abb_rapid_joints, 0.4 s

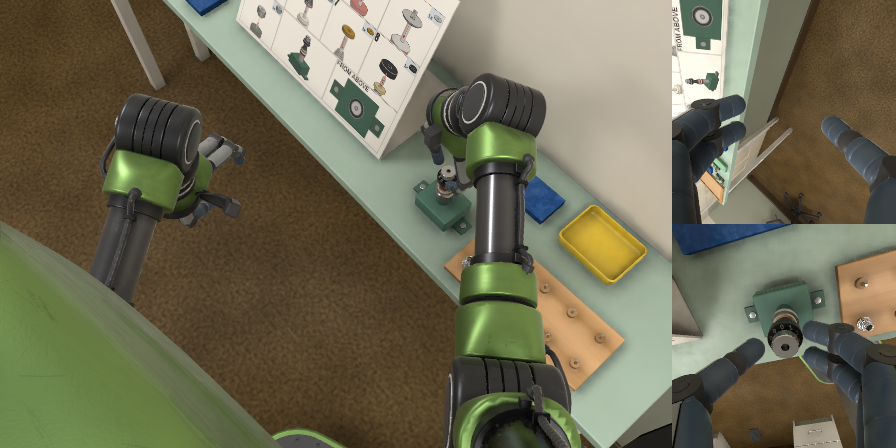R joints -22 18 76 26 -63 136, 579 25 1002, 0 -1 -100, -50 -87 0, 30, tips 0 -24 145, 12 23 146, -12 23 146. L joints 12 -20 124 -8 -108 -17, 393 299 1046, 56 7 -82, -82 10 -56, 60, tips 0 39 146, 12 -38 146, -12 -38 146. Torso joints 845. Base. Camera 71 -118 1867, 36 26 -89, 48 -88 -6
T_ROB_R: MoveAbsJ [-21.9,18.0,75.8,26.1,-62.8,136.1], vmax, fine, tool0;
T_ROB_R: g_MoveTo 29.8;
T_ROB_R: Set_thumb [0.0,-24.1,145.3];
T_ROB_R: Set_index [11.5,22.8,146.3];
T_ROB_R: Set_middle [-11.5,22.8,146.3];
T_ROB_L: MoveAbsJ [12.5,-20.0,124.3,-8.4,-108.0,-16.8], vmax, fine, tool0;
T_ROB_L: g_MoveTo 59.9;
T_ROB_L: Set_thumb [0.0,39.1,145.5];
T_ROB_L: Set_index [11.5,-37.9,146.2];
T_ROB_L: Set_middle [-11.5,-37.9,146.2];
Set_torso [845.0];
Set_base [0.0,0.0,0.0];

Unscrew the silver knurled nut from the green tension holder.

T_ROB_R: MoveAbsJ [-22.0,17.9,75.6,26.1,-62.4,136.0], vmax, fine, tool0;
T_ROB_R: g_MoveTo 17.1;
T_ROB_R: Set_thumb [0.0,-16.1,145.3];
T_ROB_R: Set_index [11.5,15.8,146.3];
T_ROB_R: Set_middle [-11.5,15.8,146.3];
T_ROB_L: g_MoveTo 60.2;
T_ROB_L: Set_thumb [0.0,39.6,145.5];
T_ROB_L: Set_index [11.5,-38.9,146.6];
T_ROB_L: Set_middle [-11.5,-38.9,146.6];
Set_base [0.1,0.1,0.0];
